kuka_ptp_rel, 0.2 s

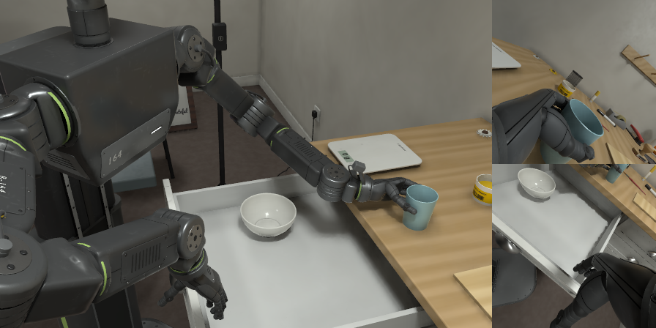R joints 93 46 -124 134 -118 55 -130, 312 -121 176, -36 -24 -90, 61 67 -42, 81, tips 13 -11 103, 17 85 106, 4 89 106, -11 90 102, -24 88 86. L joints 13 43 -33 89 133 43 3, 616 357 199, 95 -29 -14, -29 -96 0, 67, tips 13 0 104, 17 -85 105, 4 -74 105, -10 -72 102, -23 -73 92. Torso joints 806. Camera 676 -564 848, -41 73 -55, 87 49 0

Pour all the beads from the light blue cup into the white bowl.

R: PTP_REL {A1 2.29, A2 2.34, A3 0.03, A4 -0.90, A5 3.97, A6 -0.26, A7 -4.79}
L: GRIP(64.5)
L: SET_middle({middle_x 0.0, middle_y 2.8, middle_z 0.0})
L: SET_ring({ring_x 0.0, ring_y -3.3, ring_z 0.5})
L: SET_little({little_x 0.0, little_y 1.1, little_z -0.2})
